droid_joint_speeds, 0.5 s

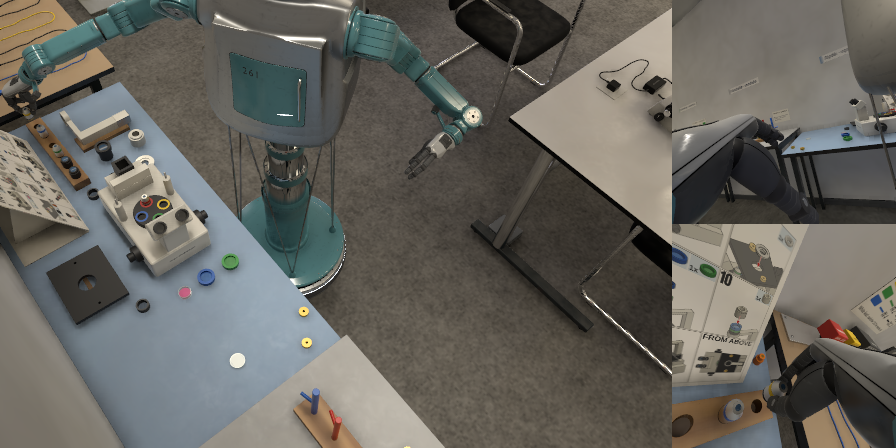R joints -27 45 41 69 28 -48 45, 168 -771 107, 0 0 -100, 22 -97 0, 9, tips 15 29 124, 15 62 126, 7 44 64. L joints -46 4 59 82 124 -94 -88, 45 399 150, 46 -58 -67, -83 -1 -55, 96, tips 15 12 123, 21 -106 124, 4 -106 125. Torso joints 421. Base. Camera 1150 403 1471, -54 -10 -84, -27 96 6

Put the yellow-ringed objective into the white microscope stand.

[-0.17, 0.01, 0.07, 0.83, -0.02, -0.52, 0.15, 1.00, 0.000, 0.000, 0.000, 0.000, 0.000, 0.000, 0.000, 0.001, -0.003, 0.00, 0.00, 0.00, -0.01, 0.00, 0.00, 0.00, 0.00, 0.000, 0.000, 0.000, 0.000, 0.000, 0.000, 0.000, 0.000, 0.000, 0.002, 0.000, 0.000, 0.000]
